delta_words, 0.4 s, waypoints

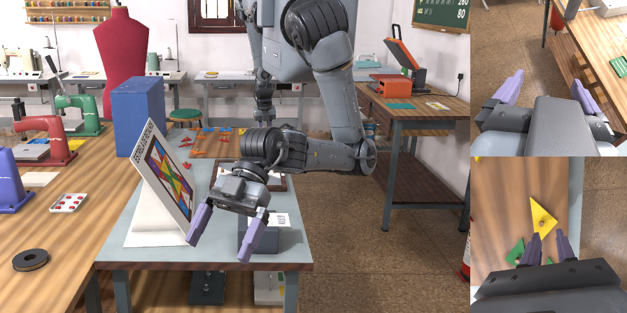R 136 578 1912, 5 98 18, 99 -7 9, 30. L -31 394 636, -40 64 -65, -86 0 52, 94. Base. Camera 1489, 0 34 94, 100 0 0

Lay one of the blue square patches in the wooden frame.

R left 7 down 6 away 156 tipaway 6 cw 18 tipleft 3 L right 0 B500500500
